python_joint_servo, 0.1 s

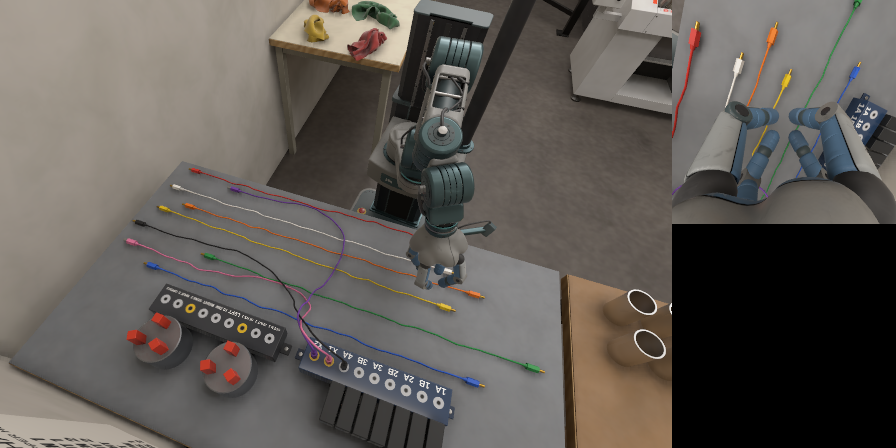R joints -24 16 0 107 -25 63 46, 545 195 134, 10 21 -97, 96 -27 4, 26, tips 0 -23 158, 22 0 158, 0 23 157, -22 0 157. Torso joints 514. Base. Camera 929 117 806, -52 -22 -83, -42 91 2
arm.servo_j([-0.422, 0.287, 0.002, 1.874, -0.431, 1.096, 0.810])
arm.gripper.move(0.026)
arm.move_thumb(0.000, -0.023, 0.158)
arm.move_index(0.022, 0.000, 0.158)
arm.move_middle(0.000, 0.023, 0.157)
arm.move_ring(-0.022, 0.000, 0.157)
torso.move(0.514)
base.move(0.000, 0.000, 0.000)

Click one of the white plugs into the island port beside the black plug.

arm.servo_j([-0.333, 0.375, -0.020, 2.065, -0.864, 0.950, 1.176])
